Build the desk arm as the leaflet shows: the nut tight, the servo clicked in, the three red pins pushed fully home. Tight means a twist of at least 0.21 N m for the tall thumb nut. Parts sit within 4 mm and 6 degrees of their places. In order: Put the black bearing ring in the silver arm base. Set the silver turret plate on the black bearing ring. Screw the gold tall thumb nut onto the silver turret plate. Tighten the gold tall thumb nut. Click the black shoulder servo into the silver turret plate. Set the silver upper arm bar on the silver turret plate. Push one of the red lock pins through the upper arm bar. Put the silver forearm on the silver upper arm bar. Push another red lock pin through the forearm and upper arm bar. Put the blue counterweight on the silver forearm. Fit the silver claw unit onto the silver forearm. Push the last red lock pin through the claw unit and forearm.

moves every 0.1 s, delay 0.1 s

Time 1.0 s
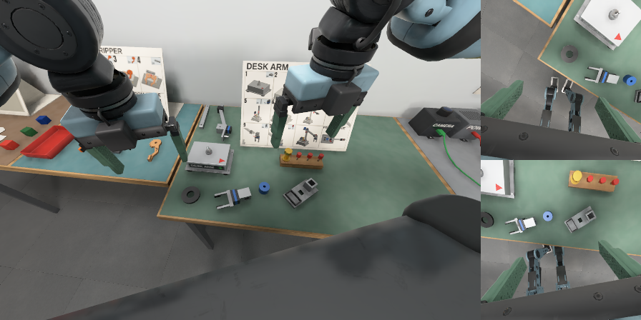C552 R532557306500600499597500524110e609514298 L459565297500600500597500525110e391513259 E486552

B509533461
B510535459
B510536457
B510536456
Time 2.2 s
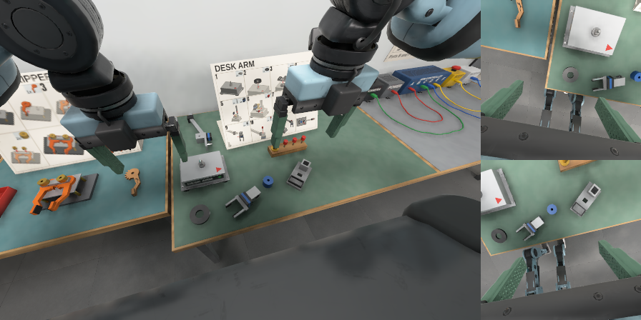C552 R532557306500600500597500524110e609514298 L459565297500600500597500525110e392513259 E486552

B506523472
B505520476
B504517480
B503512485
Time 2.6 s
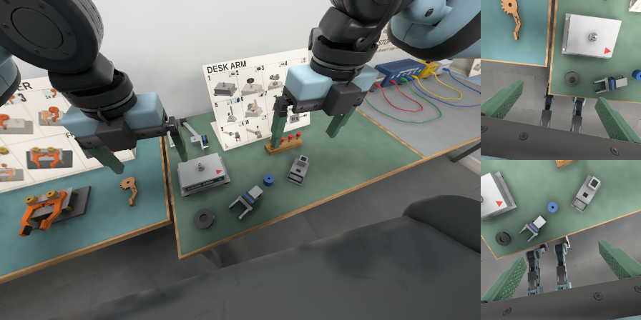C552 R532557306500600500597500524110e609514298 L459565297500600500597500525110e392513259 E486552

B502508490
hold
B500501499
B500501499
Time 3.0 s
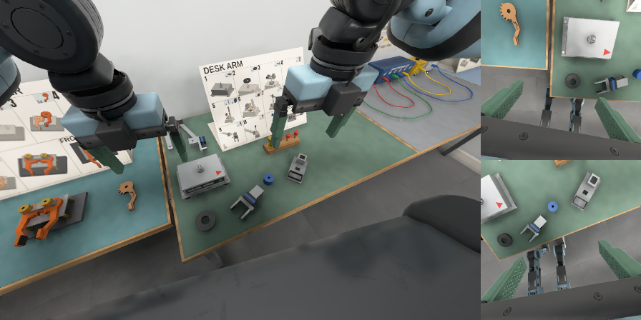C552 R532557306500600500597500524110e609514298 L459565297500600501597499525110e392513259 E486552

B501502497
B501503496
B501504496
B501505495
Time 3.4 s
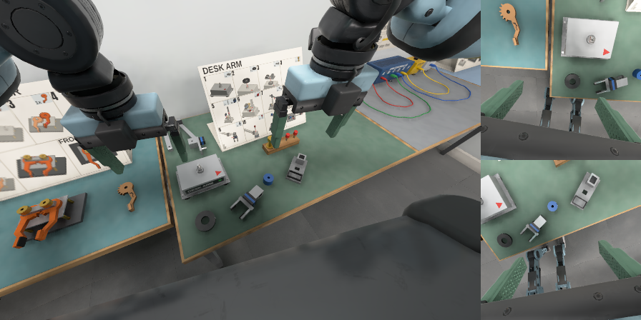C552 R532557306500600500597500524110e609514298 L459565297500600501597500525110e391513259 E486552

B501506493
B502506492
B502507492
B502507492
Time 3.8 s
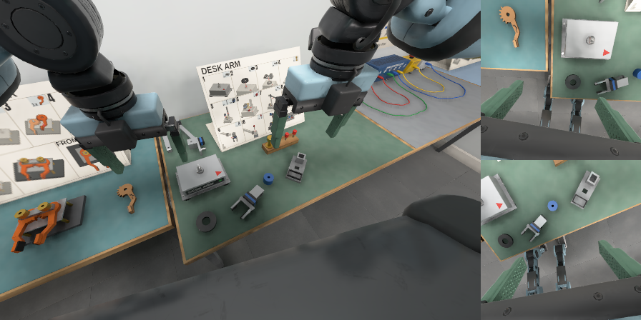C552 R532557306500600500597500524110e609514298 L459565297500600501597500525110e391513260 E486552

B502508491
B502509489
B502509489
B502509489
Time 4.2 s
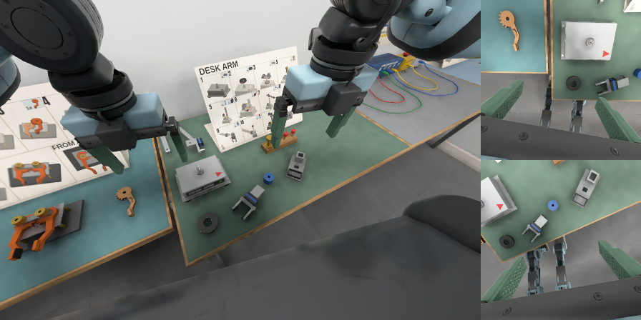C552 R532557306500600500597500524110e609514298 L459565297500600501597500525110e391513259 E486552

B502510488
B503510488
B503510488
B503510488
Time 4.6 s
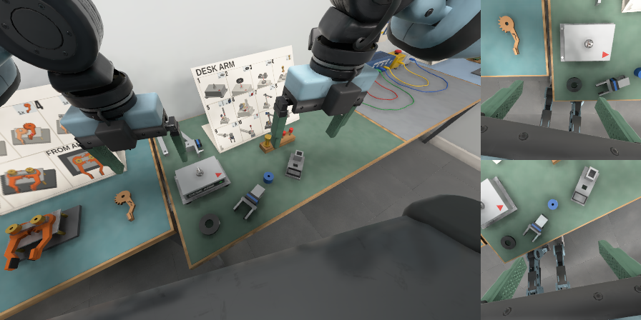C552 R532557306500600500597500524110e609514298 L459565297500600501597500525110e391513260 E486552

B502511487
B502511487
B503510488
B503509489
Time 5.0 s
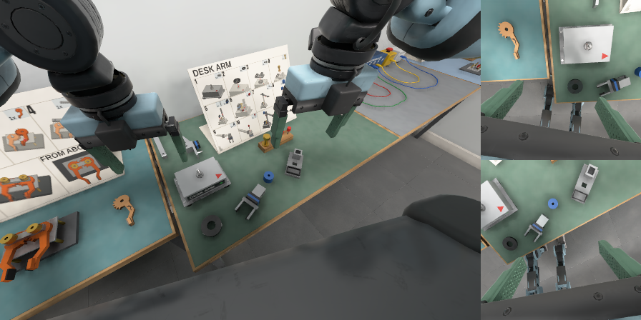C552 R532557306500600500597500524110e609514298 L459565297500600501597500525110e391513259 E486552

B502509489
B502509489
B502509489
B502509490
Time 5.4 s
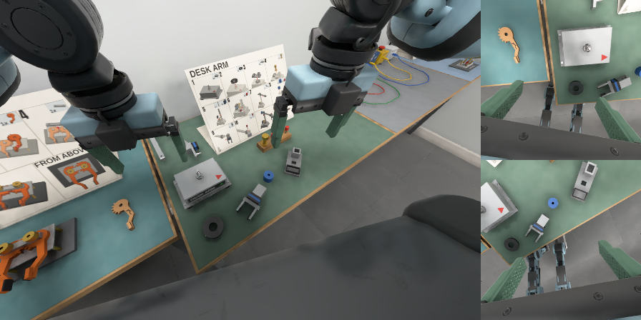C552 R532557306500600499597500524110e609514298 L459565297500600500597500525110e391513259 E486552

B502508491
B502507491
B502506492
B501505493
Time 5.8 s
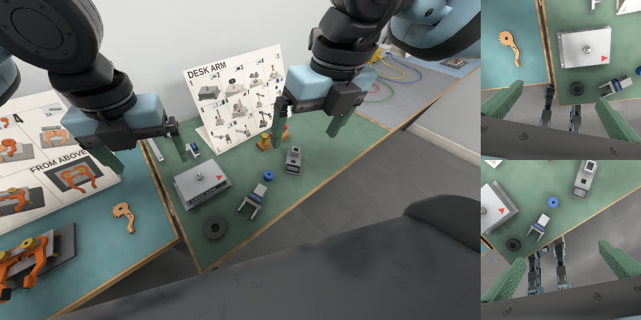C552 R532557306500600500597500524110e609514298 L459565297500600501597499525110e392513259 E486552

B501505495
B501504495
B501503496
B501502497
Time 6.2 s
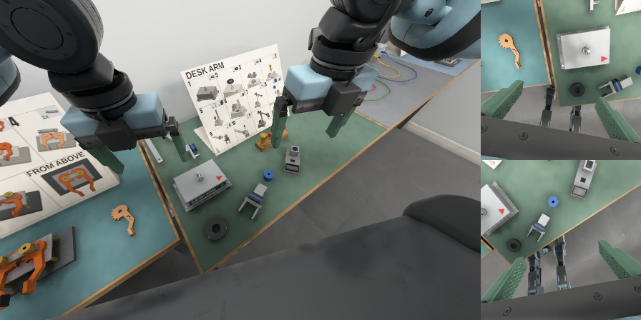C552 R532557306500600500597500524110e609514298 L459565297500600501597499525110e392513259 E486552

B500502499
hold
hold
hold
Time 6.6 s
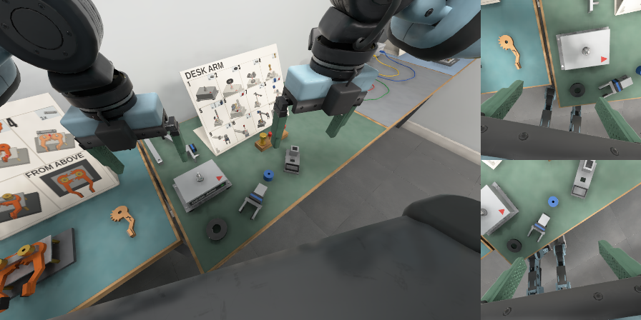C552 R532557306500600499597500524110e609514298 L459565297500600501597500525110e391513259 E486552

hold
hold
hold
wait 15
L505508497500500500467
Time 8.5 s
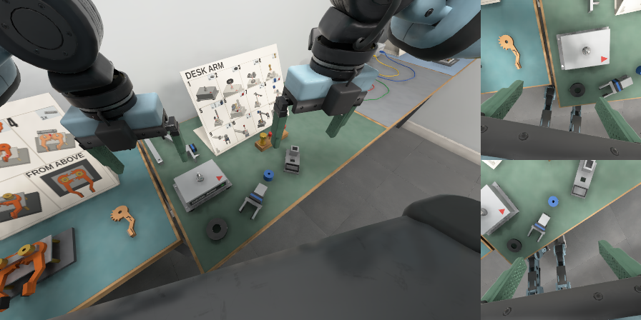C552 R532557306500600500597500524110e609514298 L459565297500600501597500525110e391513259 E486552

L511516493500501500500
L517526489
L522534487500502500500
L525540484
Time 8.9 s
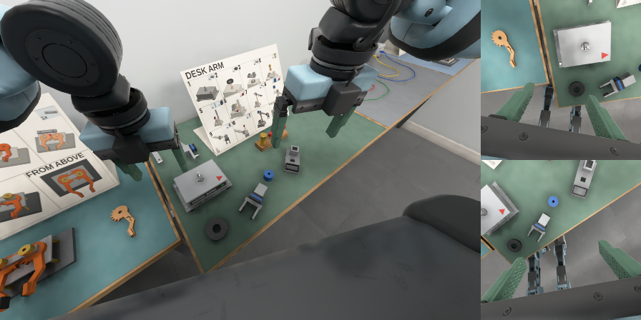C552 R532557306500600500597500524110e609514298 L463571294500600501597500524077e393515262 E486552

L528543482500502500500e519513519
L529544482500502500500
L528543482500502500500
L524540485500502500500
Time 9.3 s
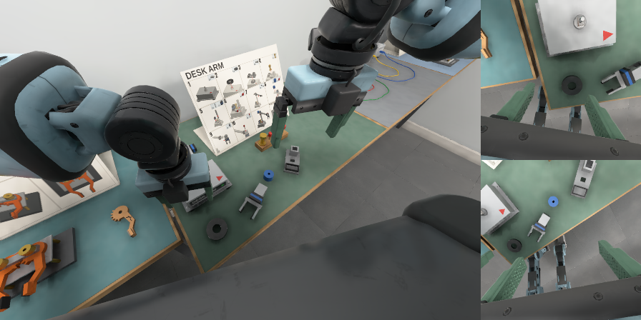C552 R532557306500600500597500524110e609514298 L474588288500600501598500521077e402522270 E486552

L519536488500502500500
L513528491
L508519495e510510506
L503509498e503502502
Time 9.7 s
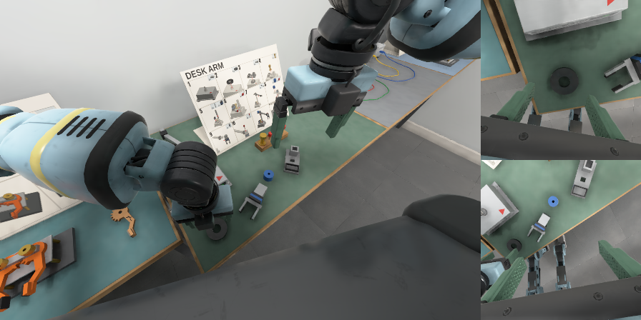C552 R532558306500600499597500524110e609514298 L484606281499600500598501518077e410531277 E486552

L501502500
hold
hold
L500508500
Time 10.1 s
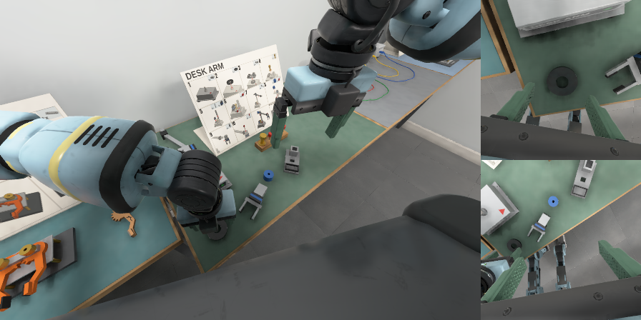C552 R532558306500600500597500524110e609515298 L485609281500600500598500518077e412532278 E486552

L500516501
L501524501
L501527501500500499500
L501522500
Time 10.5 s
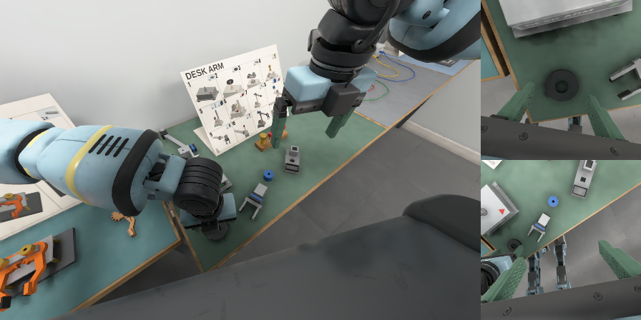C552 R532558306500600500597500524110e609515298 L485615281500600500598500518077e412536279 E486552

L500513500
L500506500
hold
hold
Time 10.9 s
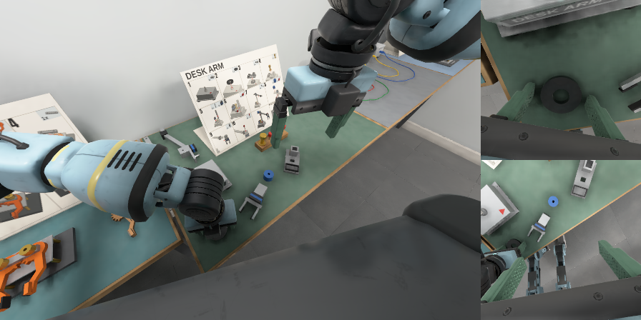C552 R532558306500600500597500524110e609515298 L485622281500600500598500518077e413541279 E486552

hold
L500500500500500500460
L500500500500500500460
L500500500500500500460
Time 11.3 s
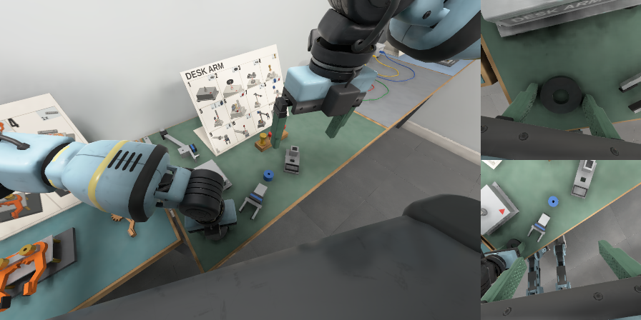C552 R532558306500600500597500524110e609515298 L485622281500600500598500518062e413541279 E486552

L500500500500500500460
L500500500500500500490
L500500500500500500490
L500496501500500500490
L499489502
L497480507e497484498
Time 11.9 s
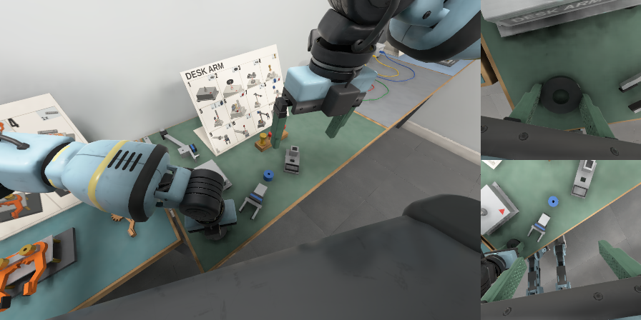C552 R532558306500600500597500524110e609515298 L485622281500600500598500518058e413540279 E486552

L494471515500499500500
L489466524500498500500
L485464533500497500500
L483468540499497500500
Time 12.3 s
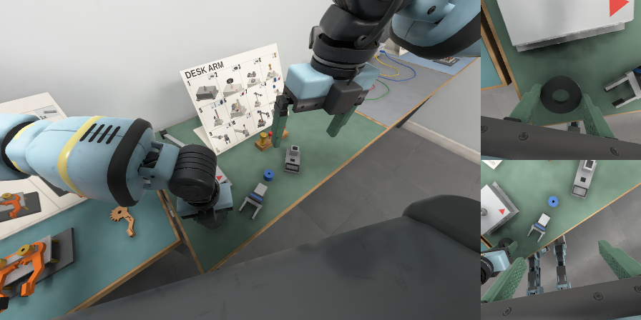C552 R532557306500600500597500524110e609514298 L482609287501600500598499520058e409532277 E486552

L481473545500497500500e493487494
L481483544500497500500
L483492539500497500500
L487501530
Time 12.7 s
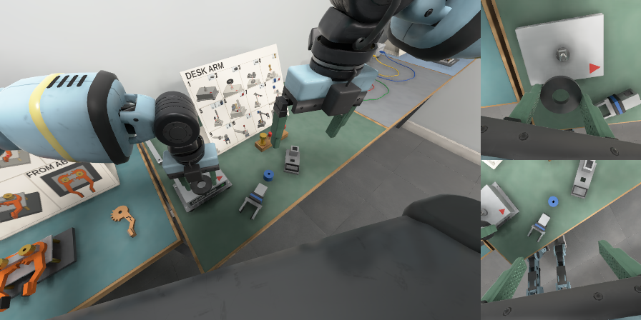C552 R532557306500600500597500524110e609514298 L474598306501600499597499524058e406528274 E486552

L492505520501499501500
L496505510
L499502504
hold
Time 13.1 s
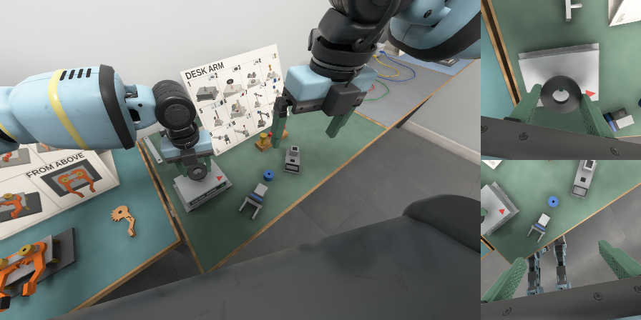C552 R532558306500600499597500524110e609514298 L470599315500600500596500526058e406530275 E486552

hold
L500500499
L500500500
L500500501500500499500
L500502501
L500504500
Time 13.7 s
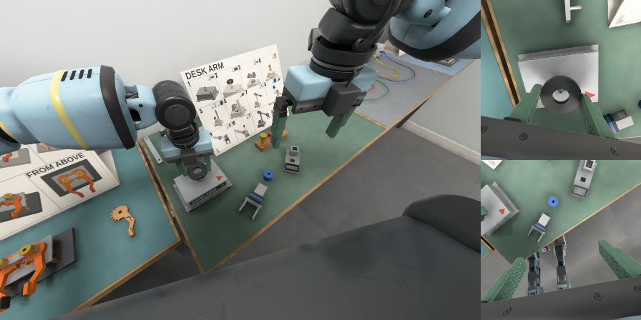C552 R532558306500600500597500524110e609514298 L470600316501600500596500526058e406530275 E486552

L500505500
L500504500
L500504500
L500505500
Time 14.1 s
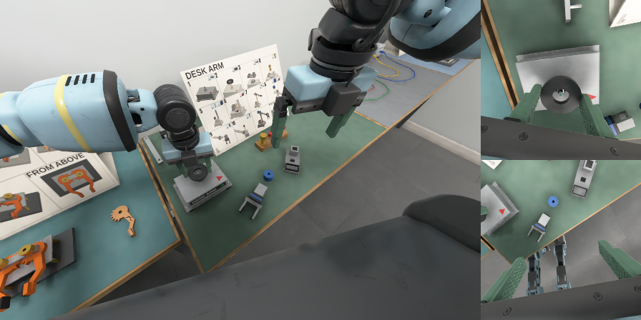C552 R532558306500600500597500524110e609514298 L470602316501600500596499526058e406532275 E486552

L500506500
L500505500
L500505500
L500505500
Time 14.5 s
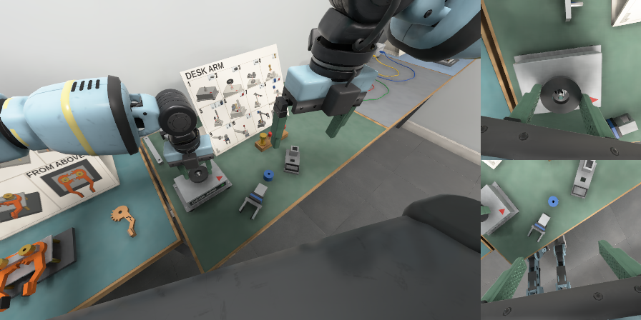C552 R532558306500600499597500524110e609514298 L470604316501600500596499526058e406533275 E486552

L500505500
L500505500
L500505499
L500505499
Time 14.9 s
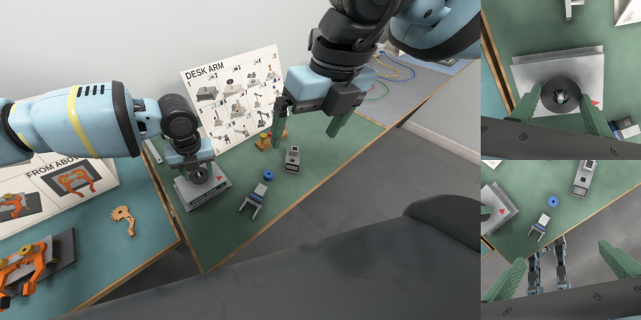C552 R532558306500600500597500524110e609514298 L470606316501600500596499526058e406534276 E486552

L500505500
L500505500
L500504500
L501504500
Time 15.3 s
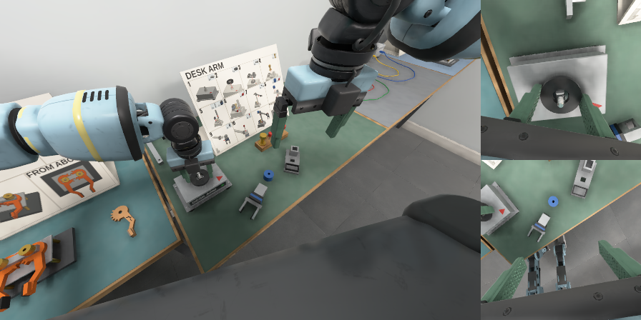C552 R532558306500600500597500524110e609514298 L470609316501600500596499526058e406536276 E486552

L501504501
L500502500500500500490
L500500500500500500490
L500500500500500500490
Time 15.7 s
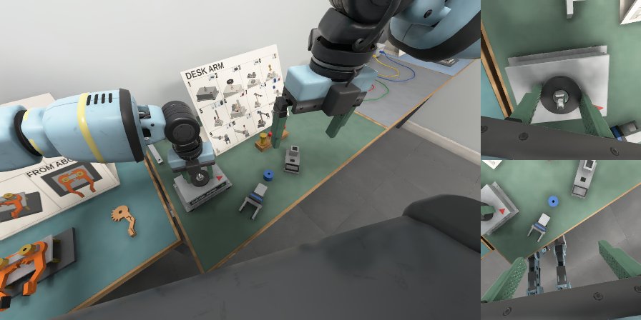C552 R532558306500600500597500524110e609514298 L470610316500600500596500526057e407537276 E486552

hold
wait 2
R500500500500500500460 L500500500500500500513
hold
hold
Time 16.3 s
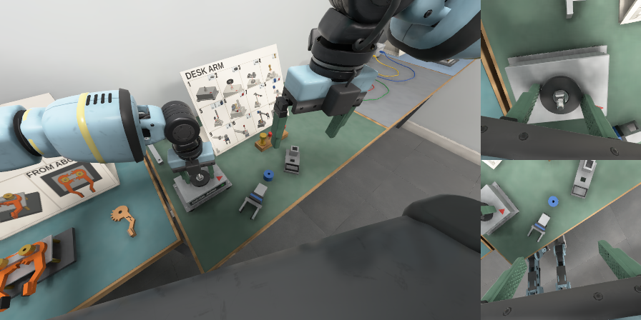C552 R532558306500600500597500524109e609514298 L470610316500600500596500526063e407537276 E486552

hold
hold
hold
R501502502500501500500 L500499500
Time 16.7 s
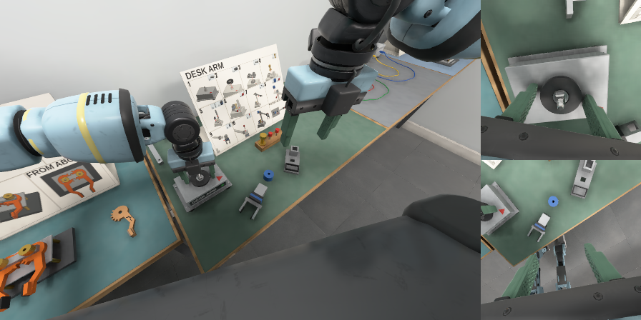C552 R532558306500600499597500524070e609514298 L470610316500600500596500526070e407537276 E486552

R504510507500503500500 L500493500
R508520515500506500500 L499486500
R512532524500510500500 L493482499
R516542531500512500500 L484480498
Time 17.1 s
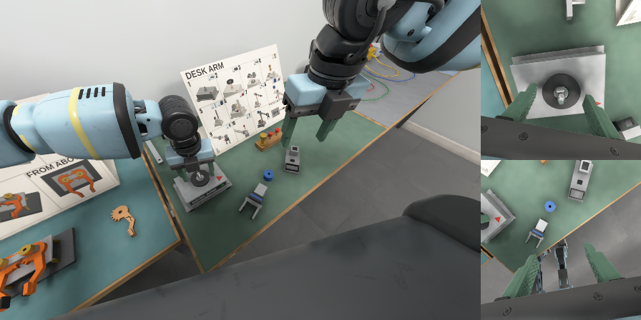C552 R535564311500600500599500517070e611517299 L469606316500600500596500526070e406535276 E486552

R518547535500514500500e511523499 L472480496
R518549536500515500500e509521499 L461481495
R518549537501515500500e506520500 L451483493e464490472
R518549536501515500500e503519502 L445487492e463492470
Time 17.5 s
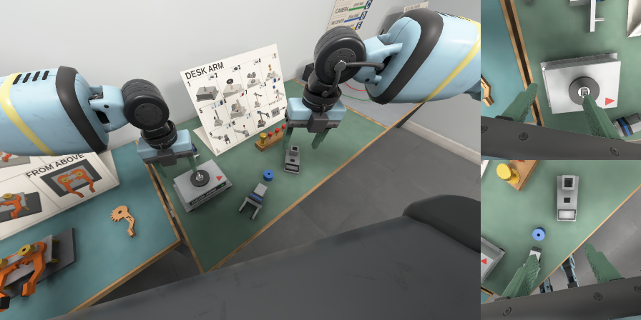C552 R541582324500600499600500498070e615527298 L458598314500600500596500526070e397531269 E486552

R517547533501514500500 L442493493e464497467
R514543528501511500500 L442499493
R510533519501507500500 L445503493
R505522511500505500500 L452507493
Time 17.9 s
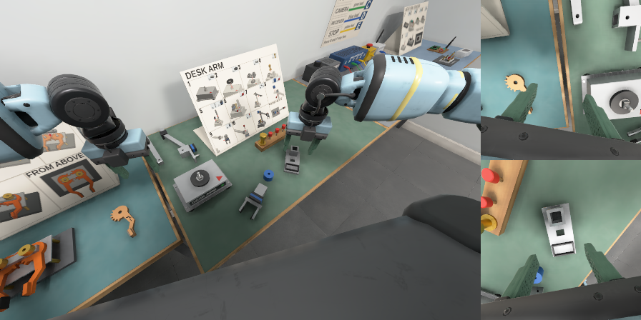C552 R549604340500600500597500477070e615535300 L430595310501600500596499526070e381529255 E486552

R502510505 L463506495
L475505497e491502487
L488503498e496498493
hold
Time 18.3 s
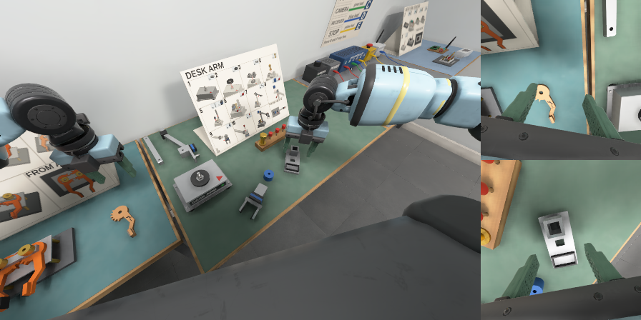C552 R550608341500600499597500474070e615538300 L416597308500600500596500526070e374532245 E486552

R500500501 L500500500
hold
R499502500
R499508500
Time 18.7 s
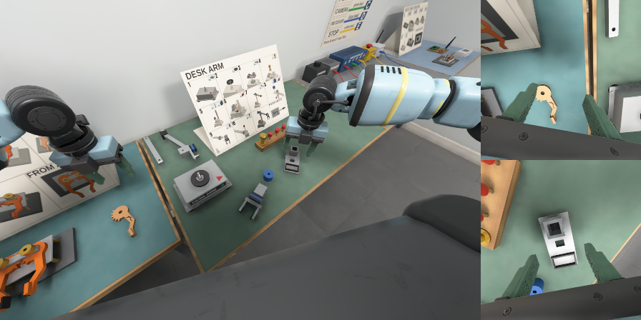C552 R550609342500600500597500474070e614538300 L415598308500600500596500526070e373532245 E486552

R500516500
R500524501
R499527501
R499521500501500500500
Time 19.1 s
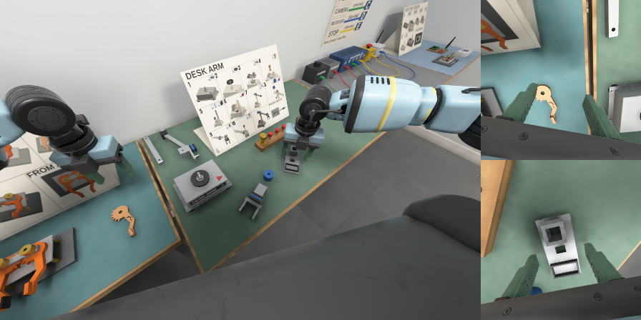C552 R550617342500600499597500474070e613541301 L416598308500600500596500526070e373532245 E486552

R500513500
L500500500
R500502500
R500500500
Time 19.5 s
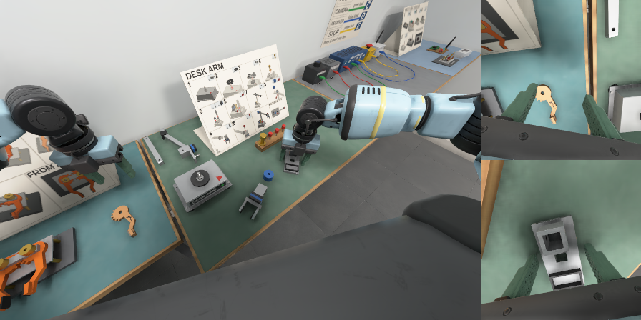C552 R550622342500600500597500474070e613544302 L416598308500600500596500526070e373532245 E486552

hold
R500500500500500500460
R500500500500500500460
R500500500500500500460
R500500500500500500460
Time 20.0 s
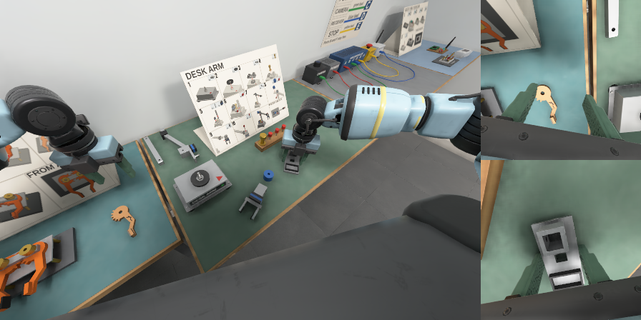C552 R550622342500600500597500474051e613544302 L416598308500600500596500526070e373532245 E486552

R499498500500500500490
R497492499500501500490
R493485498500502500490
R483478495500504500500
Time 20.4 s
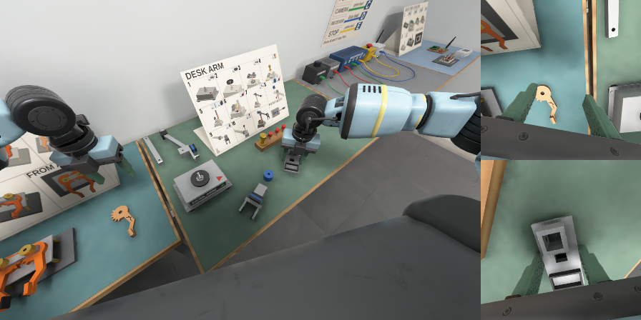C552 R549621342500600500597500474052e613543302 L416598308500600500596500526070e373532245 E486552

R472473492500506500500
R460472488500509500500e477485513
R452474485500512500500
R448476483500513500500
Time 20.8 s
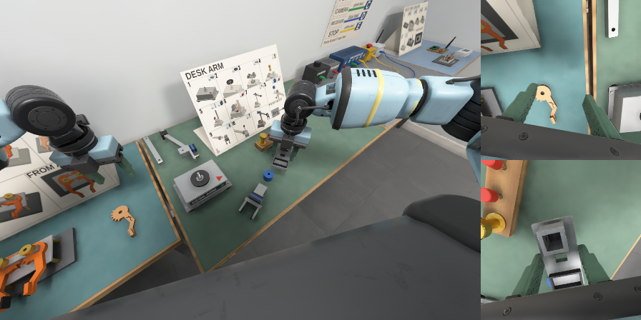C552 R535609337500600500593500462052e607539305 L415598308500600500596500526070e373532245 E486552

R446478483500513500500
R445480483500513501500e456488514
R444483483500514501500
R444486482500514500500
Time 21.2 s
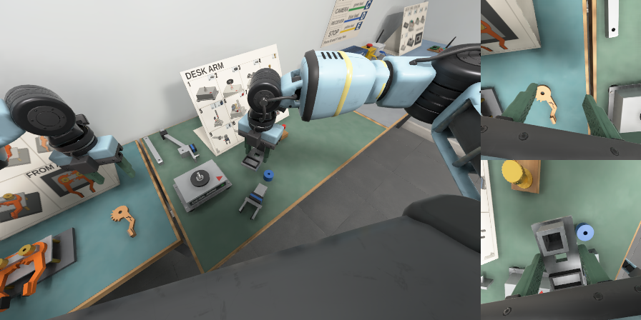C552 R511599330500600500583500444052e589533312 L416597308500600500596500526070e373532245 E486552

R443488482500514500500
R443491482500514501500
R445495482500513501500e447496499
R451500484500512500500e452497496
